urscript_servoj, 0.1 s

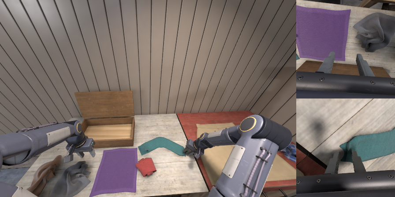R joints 33 40 1 106 6 23 -7, 433 -334 34, 19 29 -94, 51 79 34, 29. L joints -34 13 -51 115 -11 52 -9, 368 309 222, 0 -1 -100, 0 100 -1, 51. Torso joints 563. Base. Camera 61 -8 796, 83 -6 -56, -8 -100 0
servoj([0.5784, 0.6900, 0.0189, 1.8572, 0.1134, 0.4074, -0.1195]) # right
rq_move(188) # right
servoj([-0.5972, 0.2262, -0.8887, 2.0079, -0.1981, 0.8997, -0.1581]) # left
rq_move(137) # left
set_torso([0.563])
set_base([0.000, 0.000, 0.0000])

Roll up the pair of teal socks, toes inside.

servoj([0.3825, 0.6705, -0.1326, 1.8514, 0.0509, 0.4428, 0.0336]) # right
rq_move(179) # right
set_base([0.000, 0.000, -0.0004])
